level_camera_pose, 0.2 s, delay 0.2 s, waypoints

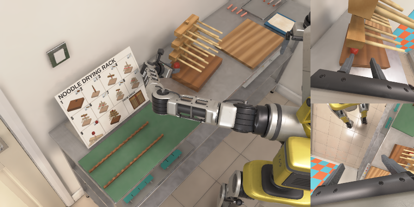R 546 809 829, 0 100 0, -99 0 17, 110. L 97 1146 1061, 61 55 56, 72 -9 -69, 48. Base. Camera 1253, 0 81 59, 100 0 0
R637702457500600500401500517110 L524787515561555556572491431048 B500500500

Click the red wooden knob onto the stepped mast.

L525791518555548569580495440048
